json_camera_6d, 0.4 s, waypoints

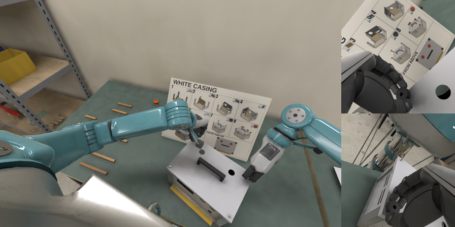R 272 198 503, 0 67 74, -80 44 -40, 16, tips 14 31 123, 24 62 125, 6 61 123. L 101 90 602, -1 68 74, -69 53 -49, 17, tips 15 -29 124, 23 -61 125, 6 -61 124. Base. Head 28 48. Camera 1515, 0 -67 -74
{"right": {"position": [0.272, 0.198, 0.503], "rotation": [0.599, 0.591, -0.540, -0.801, 0.445, -0.401], "gripper": 0.016, "thumb": [0.014, 0.031, 0.123], "index": [0.024, 0.062, 0.125], "middle": [0.006, 0.061, 0.123]}, "left": {"position": [0.101, 0.090, 0.602], "rotation": [0.726, 0.510, -0.462, -0.688, 0.532, -0.494], "gripper": 0.017, "thumb": [0.015, -0.029, 0.124], "index": [0.023, -0.061, 0.125], "middle": [0.006, -0.061, 0.124]}, "base": [0.000, 0.000, 0.000], "head": [0.492, 0.831]}

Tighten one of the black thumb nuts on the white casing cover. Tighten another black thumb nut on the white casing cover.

{"right": {"position": [0.271, 0.198, 0.502], "rotation": [-0.248, 0.715, -0.654, -0.969, -0.180, 0.170], "gripper": 0.001, "thumb": [0.019, 0.056, 0.113], "index": [0.021, 0.047, 0.120], "middle": [0.006, 0.051, 0.120]}, "left": {"position": [0.101, 0.090, 0.602], "rotation": [-0.077, 0.736, -0.673, -0.997, -0.060, 0.048], "gripper": 0.002, "thumb": [0.017, -0.056, 0.113], "index": [0.021, -0.046, 0.120], "middle": [0.006, -0.050, 0.119]}, "base": [0.000, 0.000, 0.000], "head": [0.491, 0.831]}
